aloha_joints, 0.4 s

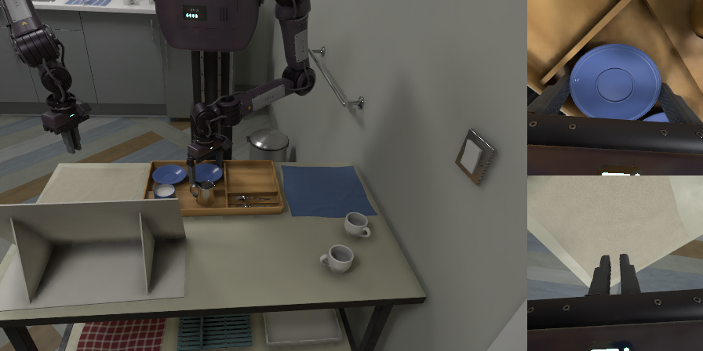R joints 90 93 -121 124 -64 -16 56, 286 -377 163, 0 0 -100, 87 -49 0, 11. L joints -9 17 -55 103 -18 -84 -59, 213 -13 26, 0 0 -100, 73 -69 0, 109. Torso joints 900. Base. Camera 1239 42 758, -81 11 -58, 8 99 7
[-0.159, 0.293, -0.962, 1.802, -0.306, -1.463, -1.034, 0.99, 1.575, 1.620, -2.104, 2.161, -1.116, -0.287, 0.985, 0.10, 0.900, 0.000, 0.000, 0.000]

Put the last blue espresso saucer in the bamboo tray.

[-0.156, 0.292, -0.961, 1.791, -0.306, -1.454, -1.034, 0.94, 1.575, 1.619, -2.105, 2.159, -1.115, -0.286, 0.985, 0.10, 0.900, 0.000, 0.000, 0.000]
